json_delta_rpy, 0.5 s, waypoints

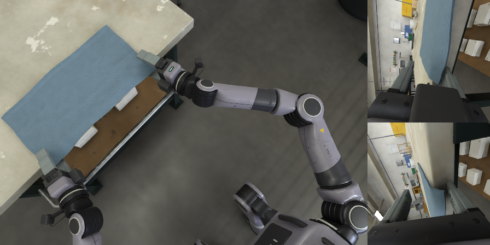R 745 -203 852, 96 13 -23, -23 -2 -97, 76. L 741 179 855, 97 -14 -22, -22 3 -98, 61. Camera 428 -18 1521, 16 -18 -97, -74 -67 0

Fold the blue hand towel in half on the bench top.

{"right": {"position": {"x": -4.4, "y": 0.0, "z": -5.5}, "rotation": {"roll": 0.1, "pitch": -0.5, "yaw": -0.4}, "grip": 0.00}, "left": {"position": {"x": -4.6, "y": 0.5, "z": -4.9}, "rotation": {"roll": 0.3, "pitch": -0.1, "yaw": -0.1}, "grip": 0.00}}
